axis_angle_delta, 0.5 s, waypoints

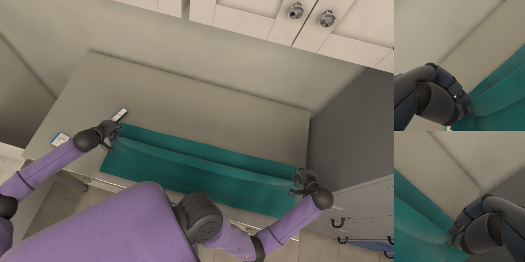R -21 -709 101, -4 -4 -100, 72 -69 0, 0, tips 17 33 106, 26 46 107, 7 46 107. L 512 -136 104, 7 -7 -100, -70 71 -10, 0, tips 17 -31 106, 26 -44 107, 7 -44 107. Camera 20 -188 1034, 34 -26 -91, -48 -87 7

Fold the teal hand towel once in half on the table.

right position: 2.3 -2.3 -4.4; rotation: 0.70 -0.71 0.01 3.3; thumb: 0.5 3.4 -1.8; index: 0.0 -2.1 -1.4; middle: 0.0 -1.2 -0.7
left position: 2.4 -2.2 -4.5; rotation: -0.56 -0.83 0.01 1.4; thumb: 0.4 -3.4 -1.8; index: 0.0 2.1 -1.4; middle: 0.0 1.2 -0.7
